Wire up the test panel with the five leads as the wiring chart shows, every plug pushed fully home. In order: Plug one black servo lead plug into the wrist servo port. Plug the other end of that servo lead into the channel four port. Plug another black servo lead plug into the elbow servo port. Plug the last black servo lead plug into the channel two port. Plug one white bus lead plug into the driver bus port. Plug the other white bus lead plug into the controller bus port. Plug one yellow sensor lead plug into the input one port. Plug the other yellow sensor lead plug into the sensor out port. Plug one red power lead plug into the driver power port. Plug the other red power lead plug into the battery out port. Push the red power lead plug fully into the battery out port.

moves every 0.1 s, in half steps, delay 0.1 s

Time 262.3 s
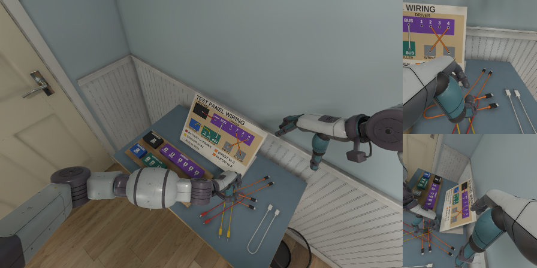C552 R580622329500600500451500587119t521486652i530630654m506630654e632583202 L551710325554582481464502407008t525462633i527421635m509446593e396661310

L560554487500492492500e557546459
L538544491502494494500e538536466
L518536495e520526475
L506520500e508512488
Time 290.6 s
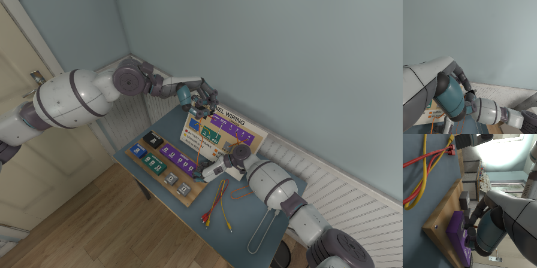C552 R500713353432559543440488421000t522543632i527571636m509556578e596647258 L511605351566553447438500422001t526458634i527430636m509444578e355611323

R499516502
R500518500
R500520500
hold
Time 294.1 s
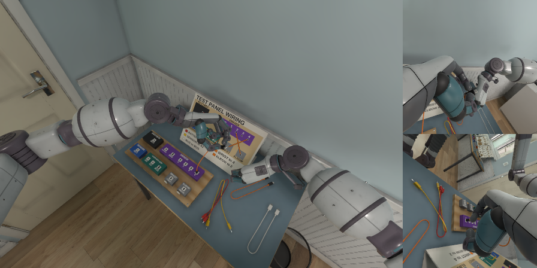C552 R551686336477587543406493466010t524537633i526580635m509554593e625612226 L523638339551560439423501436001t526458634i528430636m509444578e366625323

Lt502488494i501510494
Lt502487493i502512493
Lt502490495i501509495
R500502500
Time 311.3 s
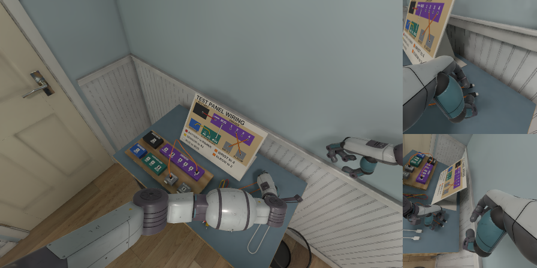C552 R626644325500600500451500587010t524537633i526580635m509554593e632588192 L595720339553581526539504408010t524463633i526420635m509445593e464662292

hold
L498500499501500498500
hold
hold
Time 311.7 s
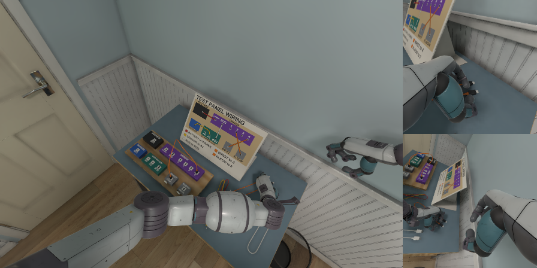C552 R626644325500600500451500587010t524537633i526580635m509554593e632588192 L595723339555579527540504408010t524463633i526420635m509445593e464663291

L503504509
L507510519500498500500
L509514519
L508518515
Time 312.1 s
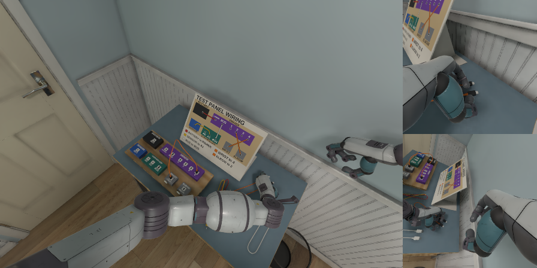C552 R626644325500600500451500587010t524537633i526580635m509554593e632588192 L595724341555579528541504409010t524463633i526420635m509445593e465663290

L503518509
L501516503
L500510500
hold
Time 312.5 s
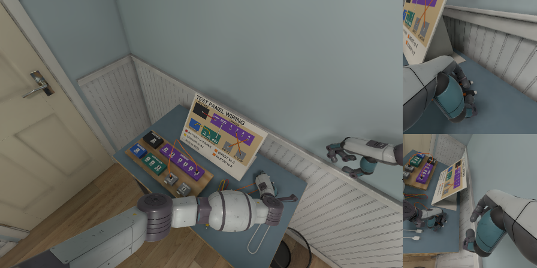C552 R626644325500600500451500587010t524537633i526580635m509554593e632588192 L596728343555579528541504409010t524463633i526420635m509445593e467663289

hold
hold
hold
Lt500499500i500503501
Lt499497500i500504501
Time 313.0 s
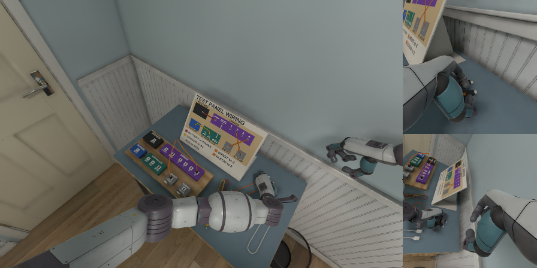C552 R626644325500600500451500587010t524537633i526580635m509554593e632588192 L596728343555579528541504409010t524463633i526420635m509445593e467663288

Lt500497500
Lt500497500i501505500
Lt500497500i500505500
Lt500497500i501505500
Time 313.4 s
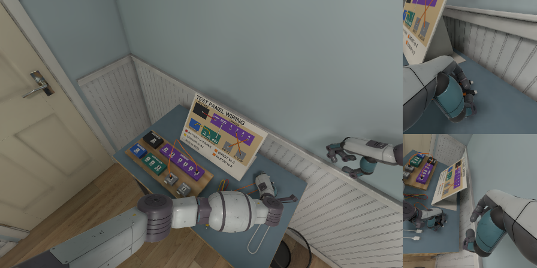C552 R626644325500600500451500587010t524537633i526580635m509554593e632588192 L596728343555579528541504409005t524460633i527425635m509445593e467663288

Lt500497500i500505500
Lt500496500i501505500
Lt500501500i500501500
Lt501498498i501503497m500500499
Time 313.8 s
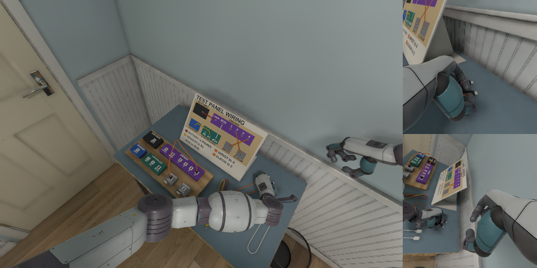C552 R626644325500600500451500587010t524537633i526580635m509554593e632588192 L596728343555579528541504409000t524458634i527429636m509445593e467663288

Lt501494497i501506496m500501496
Lt501491496i501508495
Lm500500496
Li501509496m500500496
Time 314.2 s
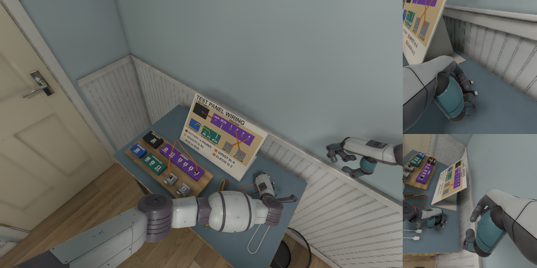C552 R626644325500600500451500587010t524537633i526580635m509554593e632588192 L596728343555579528541504409000t524458633i527429635m509446590e467663288

Lm500500496
Lm500500496
Lm500500496
hold
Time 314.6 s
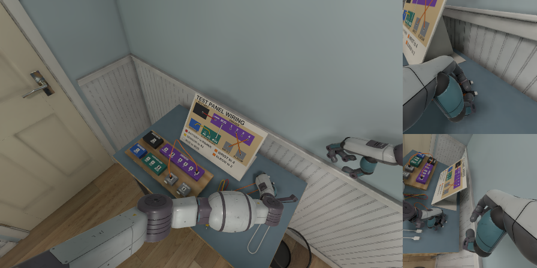C552 R626644325500600500451500587010t524537633i526580635m509554593e632588192 L596728343555579528541504409000t524458633i527429636m509446585e467663288

Rt500495500i499504500 L500480500t502485493i503513493m500500497
Ri499505500 L497438501t503481490i504518490m500499497e485484527
L498402506t503482491i503516490e484474539
Rt500498500 L498392508t503481490i503518489m500499498e486472538
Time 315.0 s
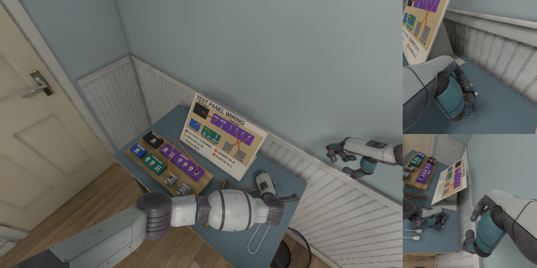C552 R626644325500600500451500587015t524534633i526583635m509554593e632588192 L596722343555579528541504409000t523458633i528429636m509446581e466662291

L497396503500500500500t504480489i504519488e490460545
L499394504e494442555
L499394504e498446547
L499394504e500442546
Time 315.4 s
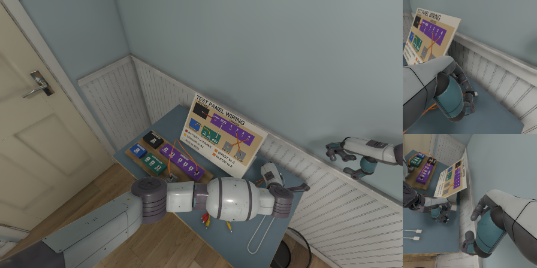C552 R626644325500600500451500587017t524532633i525585635m509554593e632587192 L596699344555578529541504409000t523457634i527429636m509445579e463653301

L499394504e502430549
L498392506e501428544
L496394505499502502500e498420546
L496394505500504500500e497418545
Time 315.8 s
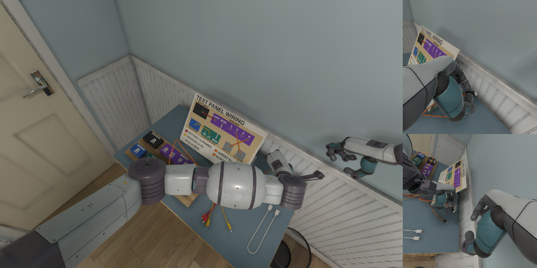C552 R626644325500600500451500587017t524532633i525585635m509554593e632587192 L595676345555578529541504409000t523457634i527429636m509445579e463639311

L498392506501510498500e487408548
L496394505499516496500e475412549
L494392506499522496500e464404550
L493394508502524494500e457408545
